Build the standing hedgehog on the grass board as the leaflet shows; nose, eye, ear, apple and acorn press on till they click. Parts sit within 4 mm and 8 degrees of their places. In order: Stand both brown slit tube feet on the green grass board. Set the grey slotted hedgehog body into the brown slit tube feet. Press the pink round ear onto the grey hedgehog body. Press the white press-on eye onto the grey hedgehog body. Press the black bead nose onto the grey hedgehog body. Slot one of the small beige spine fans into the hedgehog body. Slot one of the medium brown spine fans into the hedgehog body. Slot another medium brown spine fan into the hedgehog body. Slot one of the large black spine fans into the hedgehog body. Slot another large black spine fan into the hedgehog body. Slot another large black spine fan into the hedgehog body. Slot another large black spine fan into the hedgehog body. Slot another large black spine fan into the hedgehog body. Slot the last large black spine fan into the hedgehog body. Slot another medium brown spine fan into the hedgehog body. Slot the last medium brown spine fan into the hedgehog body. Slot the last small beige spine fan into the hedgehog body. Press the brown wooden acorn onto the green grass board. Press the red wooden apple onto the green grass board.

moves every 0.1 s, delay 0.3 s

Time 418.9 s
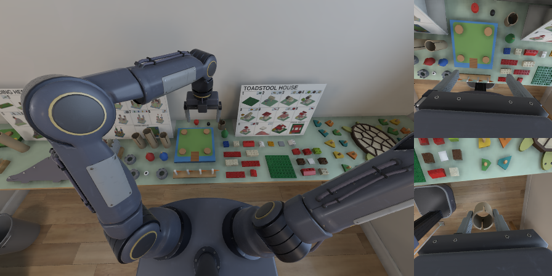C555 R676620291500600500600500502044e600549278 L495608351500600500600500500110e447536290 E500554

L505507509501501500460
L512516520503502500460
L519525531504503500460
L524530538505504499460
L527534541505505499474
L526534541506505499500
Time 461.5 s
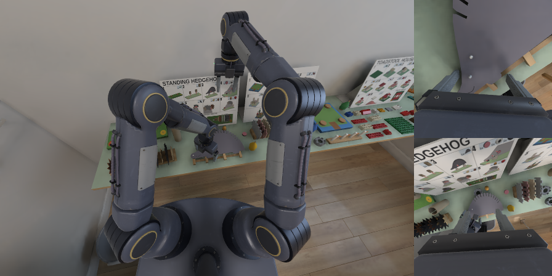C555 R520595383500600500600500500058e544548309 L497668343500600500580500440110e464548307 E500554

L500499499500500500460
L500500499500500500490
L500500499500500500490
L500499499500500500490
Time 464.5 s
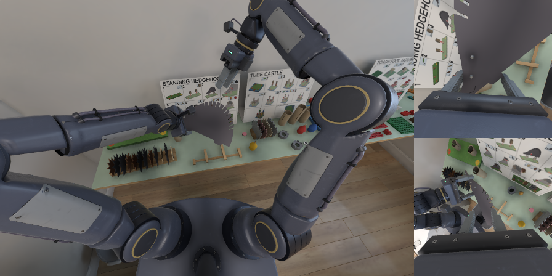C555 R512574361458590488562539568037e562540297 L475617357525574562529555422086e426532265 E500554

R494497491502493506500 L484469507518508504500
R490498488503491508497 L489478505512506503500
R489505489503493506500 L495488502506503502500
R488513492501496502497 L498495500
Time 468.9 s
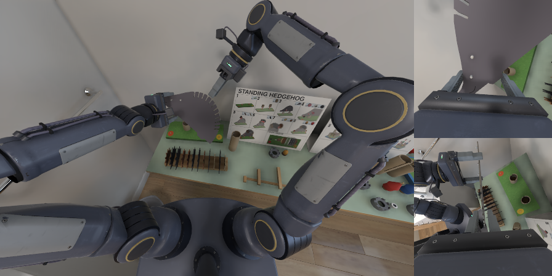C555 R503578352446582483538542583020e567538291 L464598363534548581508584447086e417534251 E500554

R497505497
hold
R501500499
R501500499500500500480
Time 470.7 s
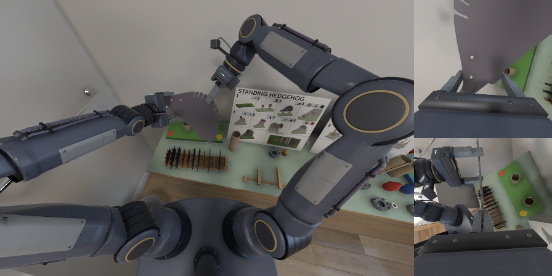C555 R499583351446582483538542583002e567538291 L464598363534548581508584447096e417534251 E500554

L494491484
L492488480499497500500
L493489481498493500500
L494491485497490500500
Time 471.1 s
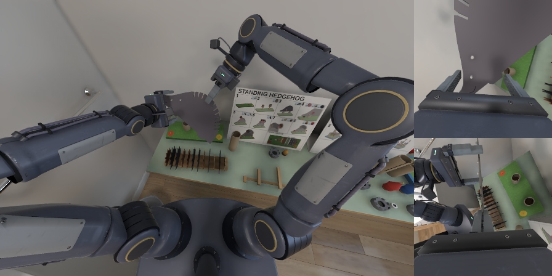C555 R499583351446582483538542583002e566538291 L464598362534548581508584446100e416535250 E500554

L494492486495487500500
L494493487493481500500
R499501502501499499500 L493492487493476499500
R498506509503496495500 L492490487493473499500
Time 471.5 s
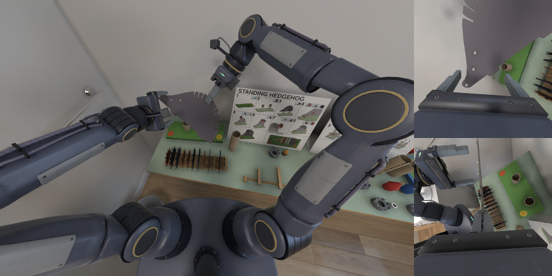C555 R499583351446582483538542583002e567538291 L460593354527550582513583445100e414537239 E500554

R495513518505493491500 L492490485492474498500
R492521528508490488500 L492491483492474497500
R491526534509487485500 L493491482493475497500
R491527537510486483500 L494491481494476497500
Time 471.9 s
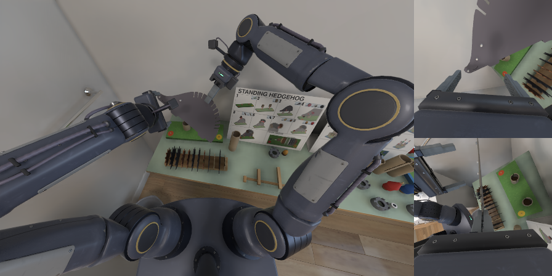C555 R499584353449585483537539584002e565539294 L457590349499559581532577444100e415536238 E500554

R491527539511486482500 L495492482494479497500
R491527539511486483500 L497494487496484498500
R491527537510487484500 L499496491497489499500
R494525528508490488500 L500498495
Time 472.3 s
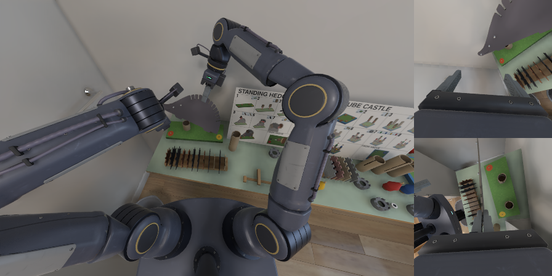C555 R495595368472595487527521594002e551546307 L454586341473567569556569454100e417535244 E500554

R496523518506493492500 L501500499498498498500
R498520508503497496500 L502504502497495495500
R500515502 L503508506494491491500
R501507500 L504512509490487487500
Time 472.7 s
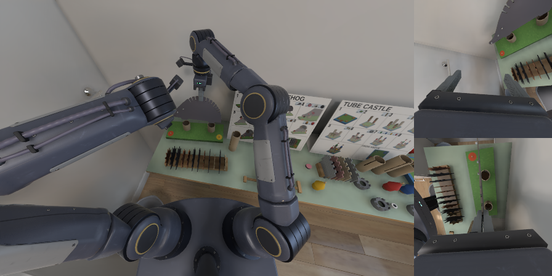C555 R492607383496600497511503599002e534558317 L453584337464571561564566461100e418534247 E500554

L505514510488483484500
L506514510487482483500
L506513509486483483500
L506511509486483484500
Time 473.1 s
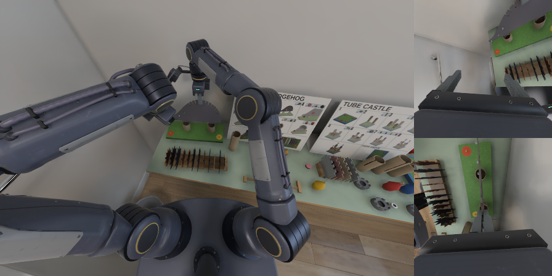C555 R491614386500600500509500600002e532560319 L453587340467581549577553465100e420533254 E500554

L506510508486484484500
L506509507487485484500
L505507506488487486500
L504505504491490490500e505503516
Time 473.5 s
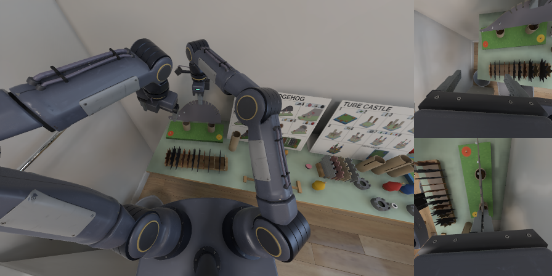C555 R491614386500600500509500600002e532560319 L456593345480595523595525480100e424533267 E500554

L504503502494494494500
L503501500
hold
hold
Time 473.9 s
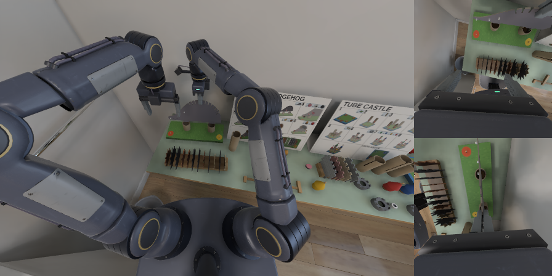C555 R491614385500600500509500600002e532560318 L458597348497600502600503498100e425534276 E500554

hold
R501504498
R501508498
R501508498
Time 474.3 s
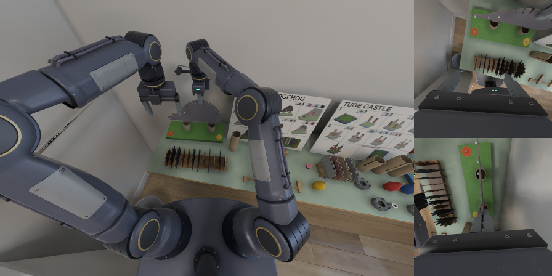C555 R491614385500600500509500600002e532560319 L458597348500600500600500500100e426534277 E500554

R501506498
R501503498
hold
hold
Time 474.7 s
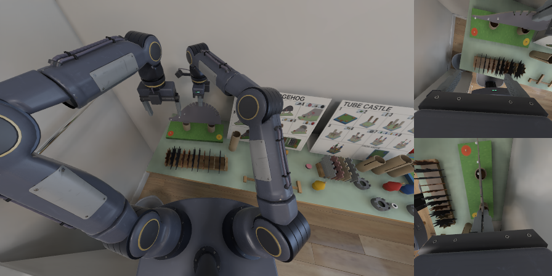C555 R491617385500600500509500600002e533560318 L458597348500600500600500499100e426534277 E500554

R501501499
R501502499
R501503500501501500500
R500504500
R500505499500500500500
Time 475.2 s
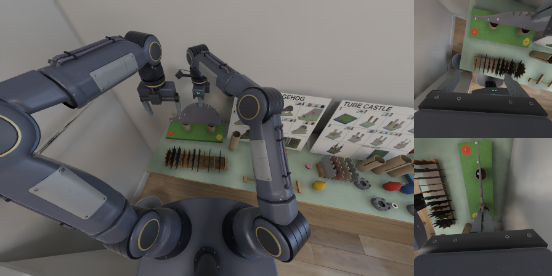C555 R491618385500600500509500600002e533560318 L458597348500600500600500499100e426534277 E500554

R501506499
R501499499500500500500
hold
hold
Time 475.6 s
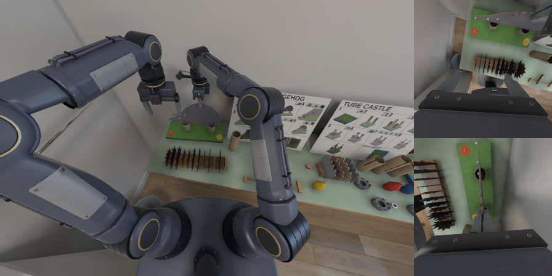C555 R491619385499600501510499600002e533560319 L458597348500600500600500499100e426534277 E500554

hold
hold
hold
R500497498500500499500
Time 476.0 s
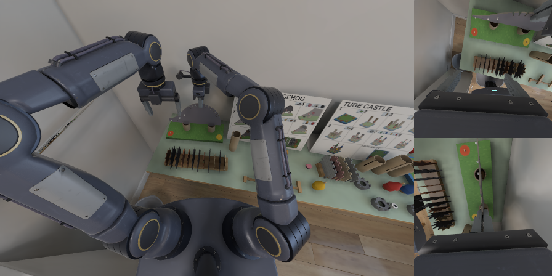C555 R491619385499600501510499600002e533560318 L458597348500600500600500499100e426534277 E500554

R500495498
hold
hold
hold
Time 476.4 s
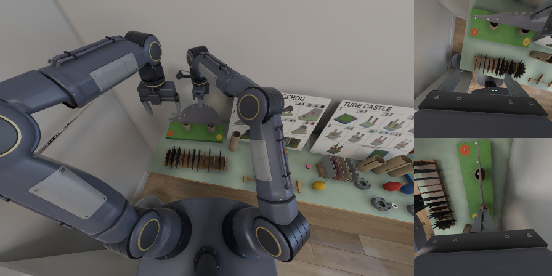C555 R491619385500600501510499600002e533560318 L458597348500600500600500499100e426534277 E500554

hold
R500501498499500500500
R500503498
R500504499
R501504499
R501506499
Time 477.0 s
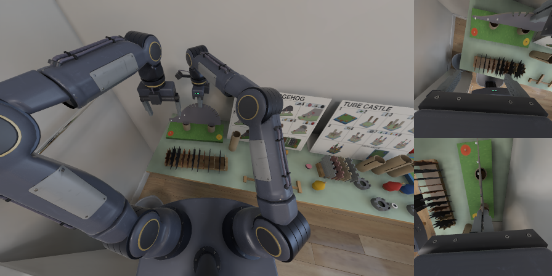C555 R490619385500600500510500600002e532560319 L458597348500600500600500499100e426534277 E500554

R500499499
hold
hold
hold
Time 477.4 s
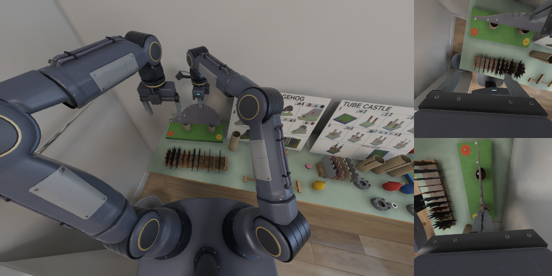C555 R490619385500600500510500600002e533560319 L458597348500600500600500499100e425534277 E500554

hold
hold
R501497500
R502495500
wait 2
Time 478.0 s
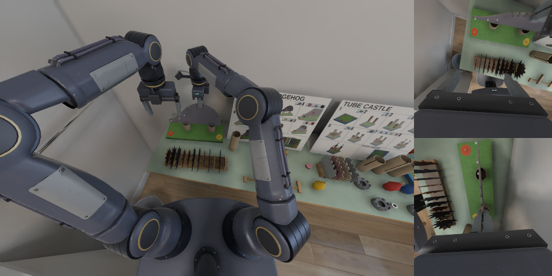C555 R490619385500600500510500600002e532560319 L458597348500600500600500499100e426534277 E500554

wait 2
R500500498
R500502498
R501503498
R501504499
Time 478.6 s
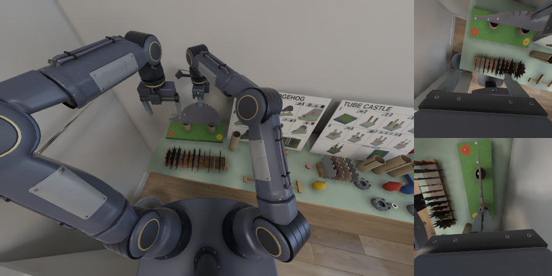C555 R491618385500600500510500600002e532560319 L458597348500600500600500499100e426534277 E500554

R501505499
R501499499500500500500
R500499499
hold
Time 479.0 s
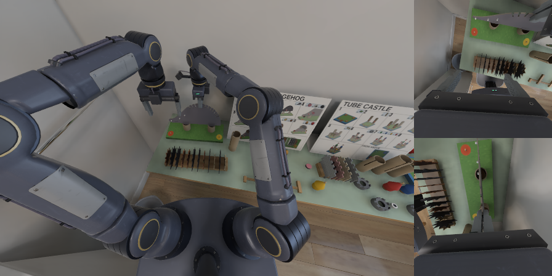C555 R491619385500600500510500600002e533560319 L458597348500600500600500499100e425534277 E500554

hold
hold
hold
hold
R501498500
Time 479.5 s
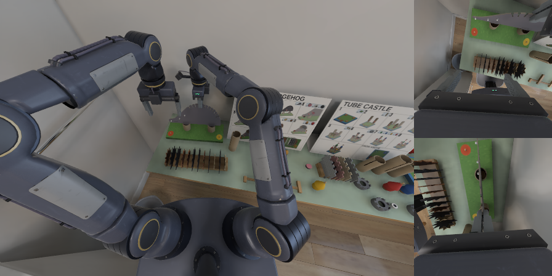C555 R491619385500600500510500600002e533560319 L458597348500600500600500499100e426534277 E500554

R501497500
hold
R501499500501499500500
hold
R500499499500500500500
hold
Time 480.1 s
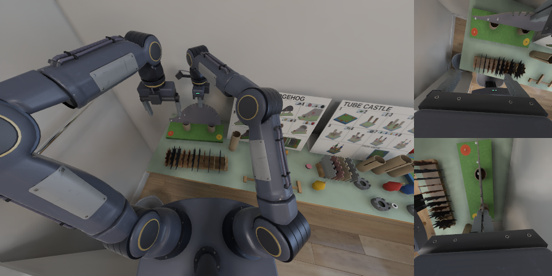C555 R491619385500600500510500600002e533560319 L458597348500600500600500499100e426534277 E500554

hold
R501499499
hold
R501500498
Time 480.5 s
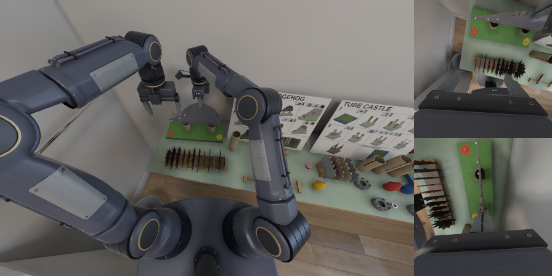C555 R491619385500600500509500600002e532561319 L458597348500600500600500499100e426534277 E500554

R501501498
R501502498
R501502498
R501503498
R501504498
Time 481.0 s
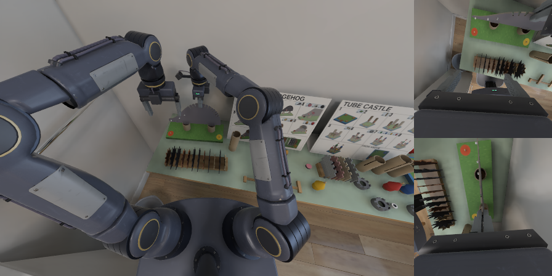C555 R491619385500600500509500600002e533560319 L458597348500600500600500499100e426534277 E500554

R502505498
R501506498
R500508499
R500499499500500499500
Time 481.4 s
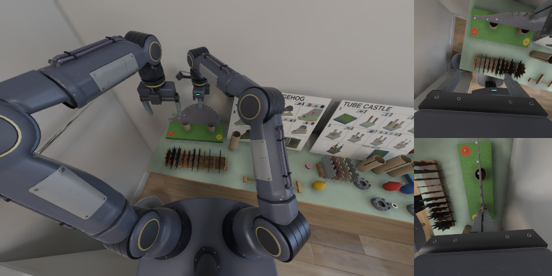C555 R490620385499600500509500600002e533560319 L458597348500600500600500499100e426534277 E500554

hold
hold
hold
hold
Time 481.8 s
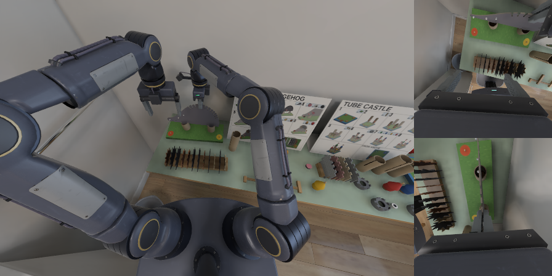C555 R491620385499600500509500600003e534560319 L458597348500600500600500499100e426534277 E500554

hold
R501499499500500499500
R502498498500500498500
R502498498
R503499498500499499500
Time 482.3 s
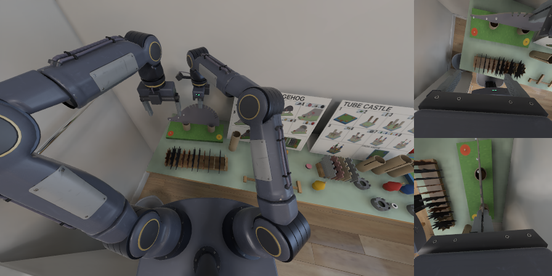C555 R491620385500600500509500600002e533560319 L458597348500600500600500499100e426534277 E500554

R502499499500499499500
R502499499500500499500
hold
hold
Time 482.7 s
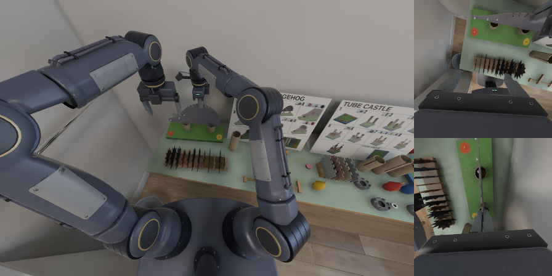C555 R491620385502600500509500600002e533560318 L458597348500600500600500499100e426534277 E500554

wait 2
R500500499500500499500
R499501499
hold
R499500499500500499500
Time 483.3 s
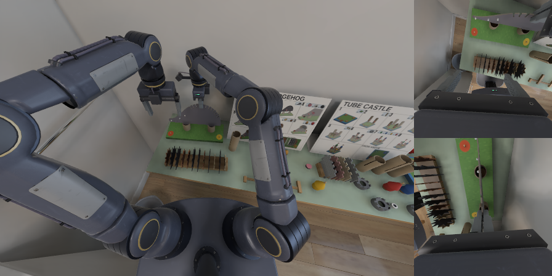C555 R492620385503600500509500600002e532560318 L458597348500600500600500499100e426534277 E500554

R499501498
R500502499
R501503499
R501504499
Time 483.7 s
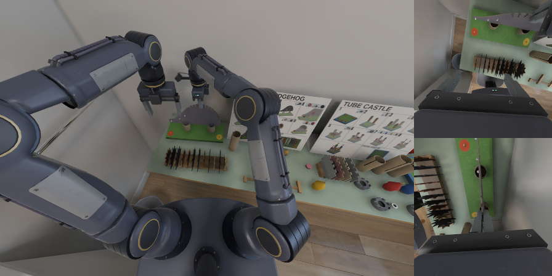C555 R491620385504600500509500600002e531561319 L458597348500600500600500499100e426534277 E500554

R501504499
R501504499
R501504499
R501503499
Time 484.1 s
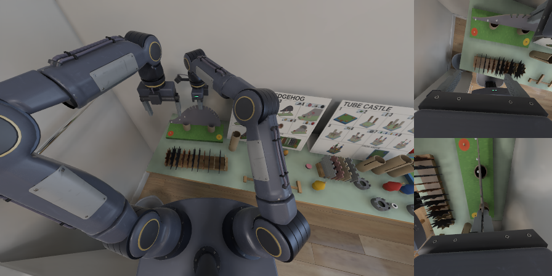C555 R491622385505600500509500600002e531561319 L458597348500600500600500499100e426534277 E500554

R500502499
R500502499
R501502499
R502502499
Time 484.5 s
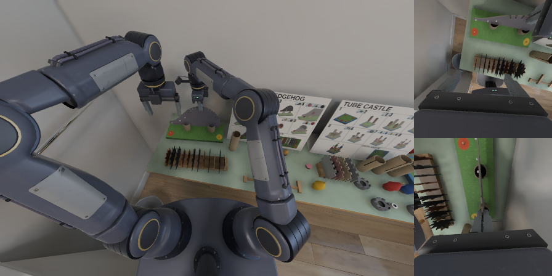C555 R491624385505600500509500600002e531561319 L458597348500600500600500499100e426534277 E500554

R501502499
R500502498
R500503498
R501499499
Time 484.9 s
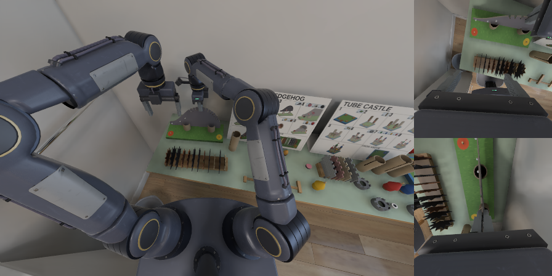C555 R491625385505600500509500600002e531562319 L458597348500600500600500499100e426534277 E500554

hold
hold
hold
hold
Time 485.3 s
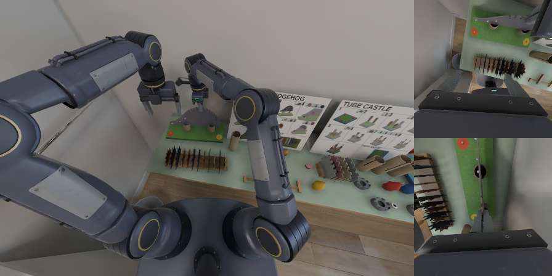C555 R491625385505600500509499600002e531561319 L458597348500600500600500499100e426534277 E500554

hold
R500500498500500500514
hold
hold
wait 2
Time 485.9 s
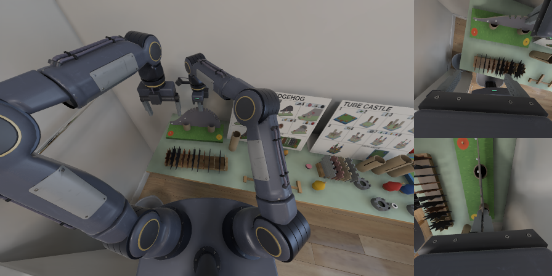C555 R491625385505600500509500600002e531561319 L458597348500600500600500499100e426534277 E500554

hold
R501496499
R501485499
R502473499500501500500
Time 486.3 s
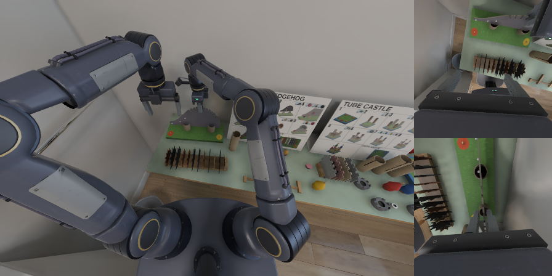C555 R491625385505600500509500600016e531561319 L458597348500600500600500499100e426534277 E500554

R509469496500507500500
R517471492501515500500 L503500498500499500460
R525474488501523500500 L514504497500496498460
R529479485501527501500 L528509495500493496460
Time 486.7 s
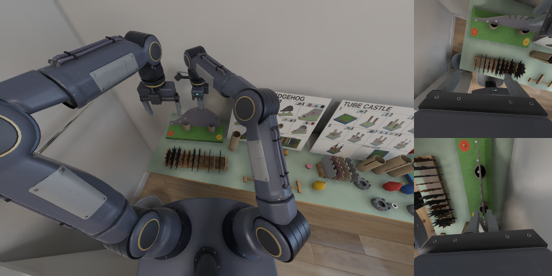C555 R491618385505600500511500599016e531561319 L458597348500600500600500499100e426534277 E500554

R528484486501525501500 L543513493500488494500
R525488488501521501500 L554517491500485492460
R517492492500515500500 L559518491499484491462
R511495495500510500500 L562518491499483490500
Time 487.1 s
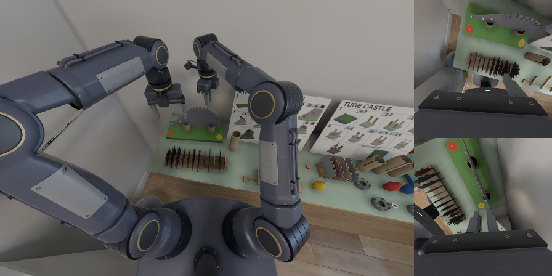C555 R502608380504600500544498590016e538552313 L467600347504600500600496508088e427534278 E500554

R510495496500509500500 L561518492499482490500
R514492494500512500500 L562518491498482490500
R520488491501518501500 L559517491498484490500
R523487489501521501500 L555517492498485490500
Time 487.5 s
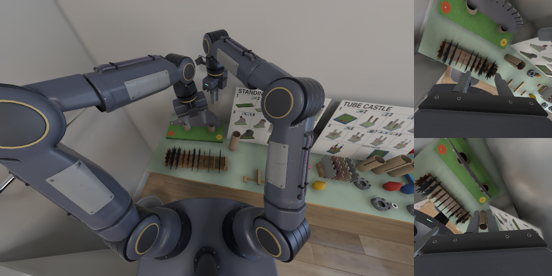C555 R509605377503600500562498578016e543547308 L492608344517599501593484532048e432535283 E500554

R519489490500518500500 L544514493498488492500
R512492494500512500500 L531510495498491495500
R509494495500509500500 L522507496499494496500
R510494494500510500500 L521506496499495496500
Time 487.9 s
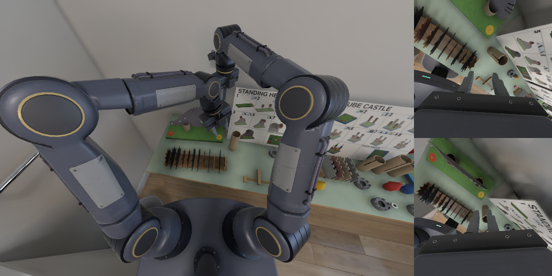C555 R517600374502600500581498559016e548543303 L517616340529596503580474554042e441536289 E500554

R517490491500516501500 L530509494498492495500
R524486489501522501500 L542513493497489493500
R528484487501525500500 L552516492496487491500
R526485487500525501500 L556517493495485490500
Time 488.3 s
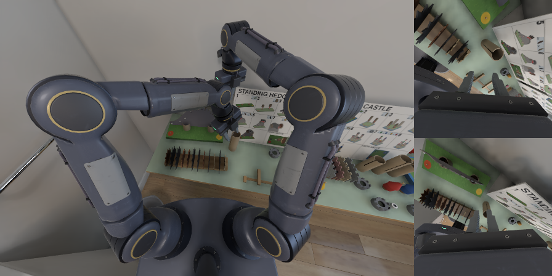C555 R522597372502600500590499544016e550541300 L528619339534594504572471563042e447537292 E500554

R521487489500521501500 L557517493494485490500
R514491492500514500500 L553515492494486491500
R506495495 L540511493496490493500
L527507495498493494500
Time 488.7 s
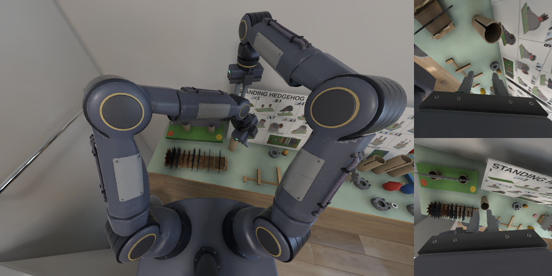C555 R533591367500600500600500509016e556537292 L551627336545589506554468578042e460540297 E500554

R499499499500500500500 L519506496498495495500
L520506496497495496500e513509506
L532510494496493495500
L545515492494490492500
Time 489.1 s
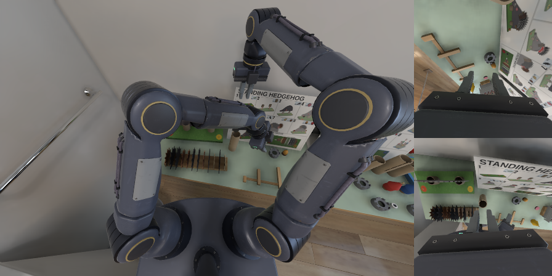C555 R536589365500600500600500501016e557536290 L567632334553585507539469587042e473545299 E500554

L554518491493488490500
L557518492492487490500
L560518491490486489500
L560517491490486488500
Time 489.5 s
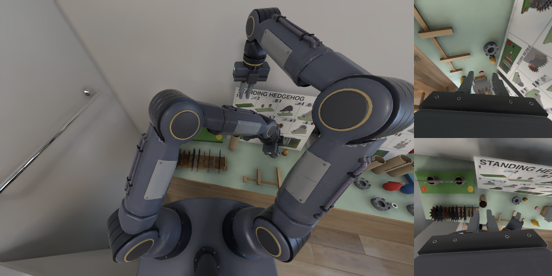C555 R536589365500600500600500501016e557536290 L583637331559580507525473593042e483550300 E500554

L560518490490487488500
L558518490490488489500
L552519492491489490500
L544521493492491491500
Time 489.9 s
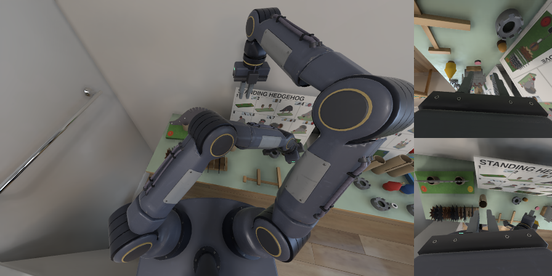C555 R536589365500600500600500501016e557536290 L609646328570571509502485599042e501564299 E500554

L525522496495494494500
L509521498
L501511499
hold
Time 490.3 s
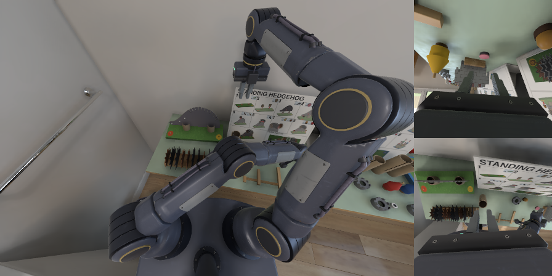C555 R536589365500600500600500501016e557536290 L630655325577563511486499599042e517583294 E500554

L499499499
hold
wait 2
R498499499
L498498500
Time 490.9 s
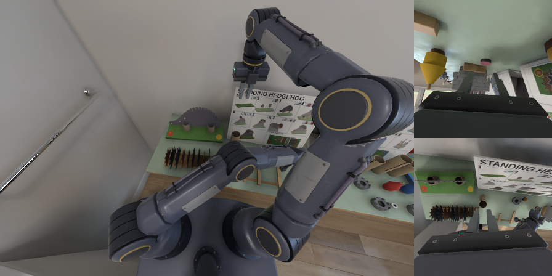C555 R536589365500600500600500501016e557536290 L631660325577562512485500599042e519589294 E500554

hold
L499499499
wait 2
L504507502
L509515504
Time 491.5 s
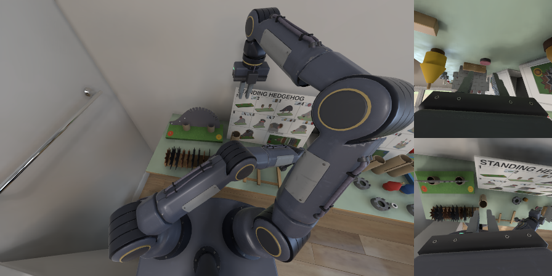C555 R536589365500600500600500501016e557536290 L631660325577562512485500599042e519589294 E500554

L507518503
L502515501
R498499499 L499509500
L499502499
